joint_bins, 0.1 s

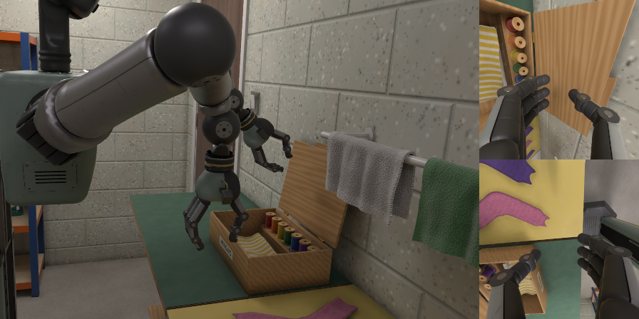R joints 134 55 -122 141 -73 18 -7, 367 -241 194, 1 4 -100, -100 3 -1, 59, tips 0 -39 145, 23 37 147, 0 37 147, -23 38 147. L joints 126 15 -114 107 -66 -17 -1, 645 35 296, 72 -2 -70, 70 -1 72, 30, tips 0 25 145, 23 -23 146, 0 -23 147, -23 -23 146. Torso joints 726. Base. Camera 118 -1019 527, 35 92 -20, 94 -34 6

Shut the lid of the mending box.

128 128 128 128 128 128 128 120 128 128 128 128 128 128 128 128 128 128 128 128 128 125 128 122 129 124 126 61 128 128 128 128 128 128 128 128 128 128 128 128 128 128 128 128
